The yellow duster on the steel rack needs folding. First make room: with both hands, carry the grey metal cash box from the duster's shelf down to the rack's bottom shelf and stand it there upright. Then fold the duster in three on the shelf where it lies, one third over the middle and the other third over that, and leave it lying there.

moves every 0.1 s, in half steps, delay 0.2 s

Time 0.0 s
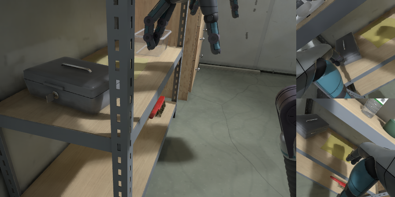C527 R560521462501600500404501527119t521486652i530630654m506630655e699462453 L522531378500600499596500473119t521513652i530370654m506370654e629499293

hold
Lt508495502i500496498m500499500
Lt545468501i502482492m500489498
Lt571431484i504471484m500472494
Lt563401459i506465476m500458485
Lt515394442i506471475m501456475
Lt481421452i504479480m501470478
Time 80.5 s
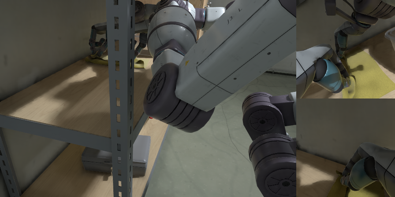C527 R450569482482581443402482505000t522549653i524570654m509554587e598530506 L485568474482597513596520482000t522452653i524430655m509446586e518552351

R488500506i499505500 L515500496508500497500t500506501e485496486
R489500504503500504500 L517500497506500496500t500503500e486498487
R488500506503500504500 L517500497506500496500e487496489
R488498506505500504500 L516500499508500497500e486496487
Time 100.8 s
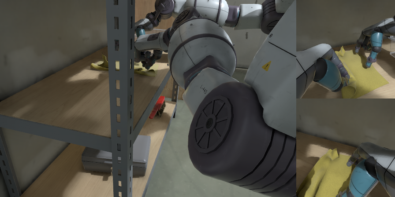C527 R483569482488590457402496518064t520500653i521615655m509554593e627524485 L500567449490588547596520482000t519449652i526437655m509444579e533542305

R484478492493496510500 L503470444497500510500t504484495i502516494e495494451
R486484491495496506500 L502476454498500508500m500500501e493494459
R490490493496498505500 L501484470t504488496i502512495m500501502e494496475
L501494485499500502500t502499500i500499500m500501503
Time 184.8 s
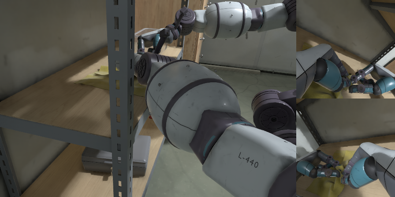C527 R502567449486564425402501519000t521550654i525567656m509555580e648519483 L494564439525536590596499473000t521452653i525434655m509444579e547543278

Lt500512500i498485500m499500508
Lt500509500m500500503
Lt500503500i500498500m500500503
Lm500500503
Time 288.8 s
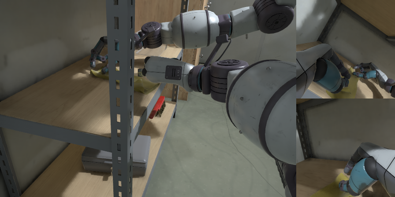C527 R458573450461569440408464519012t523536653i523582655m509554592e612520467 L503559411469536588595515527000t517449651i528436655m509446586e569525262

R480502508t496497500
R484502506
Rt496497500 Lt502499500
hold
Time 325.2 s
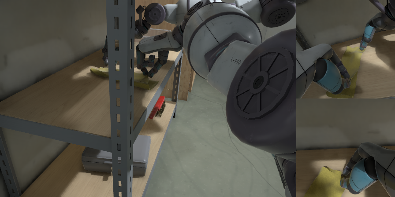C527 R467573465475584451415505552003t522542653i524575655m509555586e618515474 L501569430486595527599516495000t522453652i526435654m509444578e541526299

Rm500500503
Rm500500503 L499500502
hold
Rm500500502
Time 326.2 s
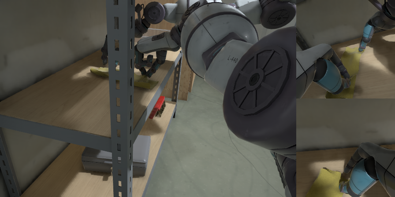C527 R467573465474583451416506555016t521532653i523584655m509554593e618516472 L500570431486595527599516496000t522453652i526435654m509444578e540526300

R504518500503500504500
R503514499
Ri499501500
R503510499
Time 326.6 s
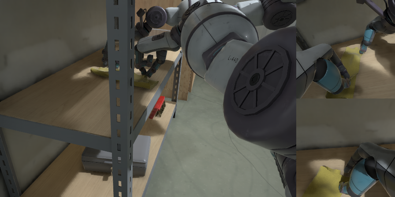C527 R468575465472584453416503555017t522532653i523584655m509554593e619517471 L500569431485595527599516496000t522453652i526435654m509444578e540526300

R503508499
hold
Rt499499501
hold
Ri498501500
hold
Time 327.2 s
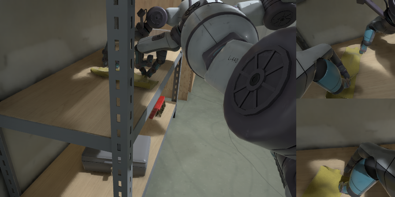C527 R468575465472584453416503555016t522533653i523584655m509554593e619517471 L500570431486595527599516496000t522453652i526435654m509444578e540526300

Rt498498500
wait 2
Rt498501500i499500500
Rt499503500i500498500
Rt500509498i501492498m500500497
Rt500516496i502486497m500499496
Rt500516496i502486497m500500496
Ri501491498m500500496
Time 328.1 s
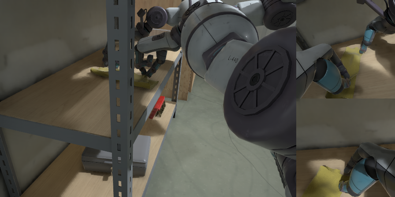C527 R468575465472584453416503555005t523539652i524576653m509554590e620517471 L500570431486595527599516496000t522453652i526435654m509444578e540526300

Rt499507498i501494498m500500496
R500504500t499503500i500498500m500500496
R500506500t499500501i500501501m500500496
Rt498498501i499503501m500500496
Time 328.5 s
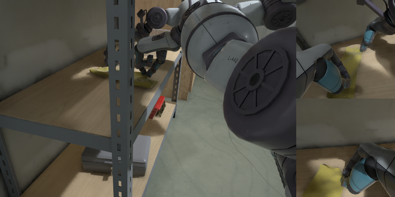C527 R468576465472584453416503555000t524548650i525569651m509554586e619517471 L500570431486595527599516496000t522453652i526435654m509444578e540526300

R501508498t498497501i499503501m500500496
Rt498496501i500503501m500501498
Rm500501501
hold
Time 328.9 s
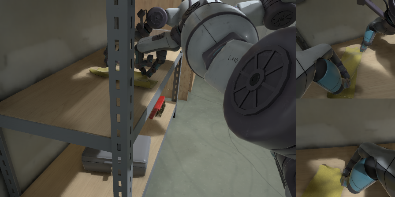C527 R468576465472584453416503555000t524548651i525571653m509554581e619517471 L500569431486595527599516496000t522453652i526435654m509444578e540526300

Rt498498501i499500501m500500502
Rt498503500i500495499
Rt499508498i501491497m500500499
Rt500509497i502490496m500501498
Rt499509497i501491497m500501497
hold
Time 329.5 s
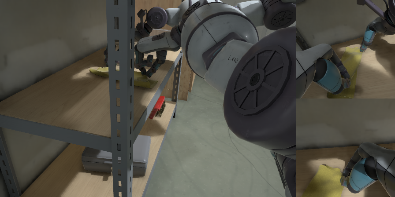C527 R468576465472584453416503555000t524549651i525568652m509555582e620517471 L500569431486595527599516496000t522453652i526435654m509444578e540526300

hold
R501508498m500500499
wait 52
R500500500
R501496498
R501492498t499509497
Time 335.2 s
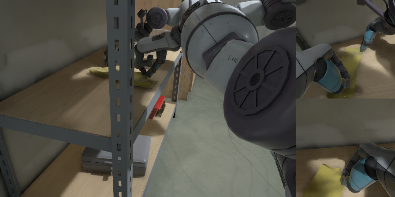C527 R468576465472584453416503555000t524550651i525568652m509556579e620517471 L500569431486595527599516496000t522453652i526435654m509444578e540526300

R501490498t499506498i501494498
R500486500t499501500i500499500
R500486500t499500501i500501501
R500490500t499500500
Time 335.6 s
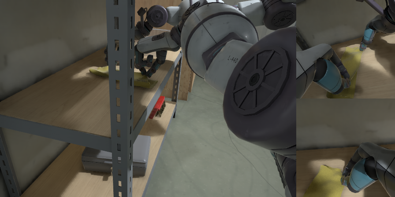C527 R468574465472584453416503555000t523550651i525567652m509556579e620517471 L500570431486595527599516496000t521453652i526435654m509444578e540526300

Rt500501500i500499500
Rt500503499i500496499
R500500500t499496502i499505502m499499514
Rt499499502i499502502
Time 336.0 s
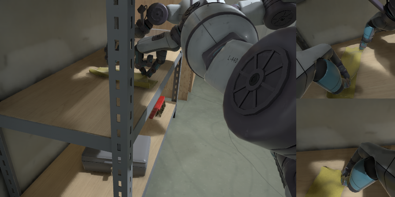C527 R469572465472584453416503555000t522550651i525568653m509556579e620517472 L500570431486595527599516496000t521453652i526435654m509444578e540526300

Ri500500502
Rt500504500i501496500
Rt500502500i501495500
Rt500503499i500496499
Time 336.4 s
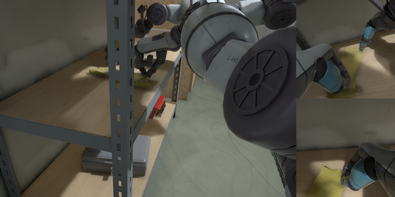C527 R469572465472584453416503555000t521548653i524570656m508554592e620517472 L500570431486595526599516496000t521453652i526435654m509444578e540526300

R503496499504500502500t500499500i500500499 L498498499
R505492498506498505500t500490500i498512501 L497496496503500499500
R511486496511496510500t500484501i498518501 L495492496504500500500
R515484496514494513500t500485500i498514500 L495490496506502501500
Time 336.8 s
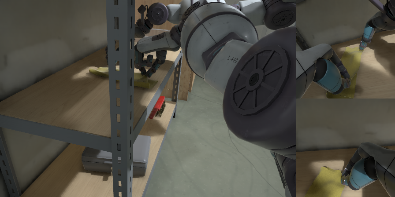C527 R469572465472584454416502555000t521549653i525568655m508555593e620517472 L500569431486595527599516496000t521453652i526435654m509444578e540526300

R516486494515494514500 L495490496506502501500
R516494494515494514500i500502499 L494492495507502499500
R516498494516494517500 L495492496
R518502495516494517500t500499500 L495492496504500500500
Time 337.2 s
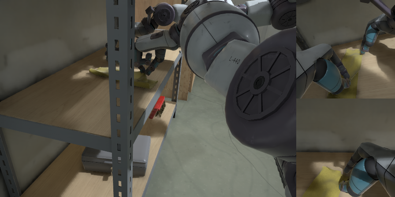C527 R472569464465586462414487550016t521533653i523583655m508555593e628517471 L499567430486594531599516495000t522453652i526435654m509444578e540525297

R518502495517494515500 L497494496504500500500
R516502494515494514500 L495494496504500500500
R512508493514494513500 L495494496504502500500
R509514495511496510500 L495492496506502501500
